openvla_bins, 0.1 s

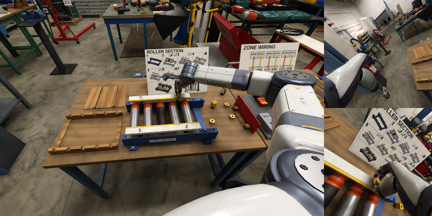R 94 -86 791, 0 69 72, -7 -72 69, 20, tips 15 29 124, 25 64 125, 4 65 125, -10 42 56, -22 42 51. L -530 49 179, -19 35 92, 41 88 -25, 96, tips 15 12 123, 21 -106 124, 4 -106 125, -13 -107 122, -28 -104 102. Base. Camera 648, 0 -69 -72

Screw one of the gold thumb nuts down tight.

128 128 128 128 139 139 14 128 128 128 128 128 128 128 128 128 128 128 128 128 128 128 128 128 128 128 128 128 255 128 128 128 128 128 128 128 128 128 128 128 128 128 128 128 128 128 128
